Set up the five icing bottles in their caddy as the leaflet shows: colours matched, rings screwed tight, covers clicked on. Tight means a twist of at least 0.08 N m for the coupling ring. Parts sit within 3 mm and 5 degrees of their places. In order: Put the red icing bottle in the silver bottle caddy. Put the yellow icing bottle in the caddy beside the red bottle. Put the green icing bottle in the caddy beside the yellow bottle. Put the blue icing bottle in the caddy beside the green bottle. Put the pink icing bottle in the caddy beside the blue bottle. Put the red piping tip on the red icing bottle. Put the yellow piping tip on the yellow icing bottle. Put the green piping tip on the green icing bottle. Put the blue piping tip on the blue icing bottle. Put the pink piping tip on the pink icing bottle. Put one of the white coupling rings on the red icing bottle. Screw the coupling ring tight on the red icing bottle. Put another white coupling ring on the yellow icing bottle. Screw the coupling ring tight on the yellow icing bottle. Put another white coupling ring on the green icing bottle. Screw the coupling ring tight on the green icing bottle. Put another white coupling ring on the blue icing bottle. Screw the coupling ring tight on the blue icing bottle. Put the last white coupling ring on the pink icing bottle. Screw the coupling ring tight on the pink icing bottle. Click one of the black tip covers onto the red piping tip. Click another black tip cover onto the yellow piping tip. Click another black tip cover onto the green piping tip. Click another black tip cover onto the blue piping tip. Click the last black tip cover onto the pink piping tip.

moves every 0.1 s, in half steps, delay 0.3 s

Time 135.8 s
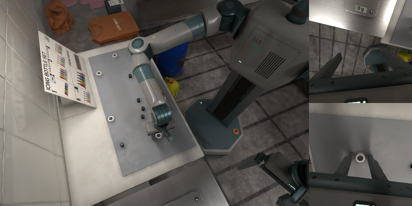C561 R508716321500600500405500469042e485643403 L585647260500600500431500572128e659616241

R504462503
R502426510500494500500
R502394519500486500500
R501372539500464500500
R499364563502438499500
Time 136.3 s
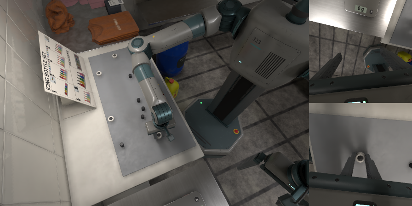C561 R509713321500600500405500469031e485642403 L585647260500600500431500572128e659616241

R497374583502410499500
R496392595502388499500
R497412597502374499500
R498430594502368499500
R499444591503366501500e489464576
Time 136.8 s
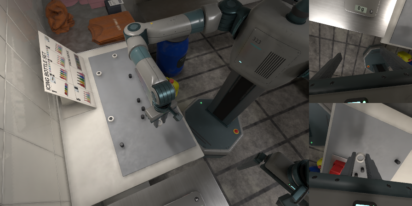C561 R508688331499600499423499437031e481629410 L585647260500600500431500572128e659616241

R498454589503366501500
R497462588503366501500
R497468588502366499500
R498472589502366499500
R499476591502366499500
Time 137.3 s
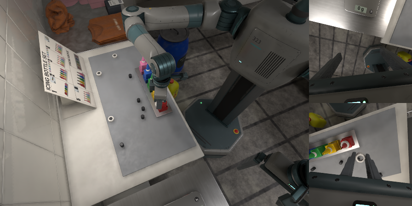C561 R507675349499600499504499400031e478620427 L585647260500600500431500572128e659616241

R500486598503368501500
R498496603501372502500e513502598
R498512594501390502500e515504597
R498528576502418499500
R501532548502450499500
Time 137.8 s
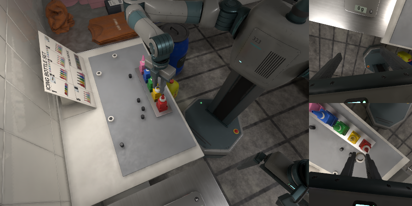C561 R506670367500600499583500444031e478619444 L585647261500600500431500572128e659616241

hold
R502510508
hold
hold
hold
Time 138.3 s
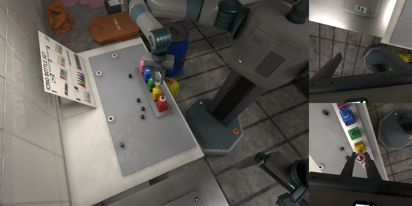C561 R506675379500600500599500488031e480621459 L585647261500600500431500572128e659616241

R500512504
R499528507
R499544507
R500550504
R501544502499500503500
R503536501
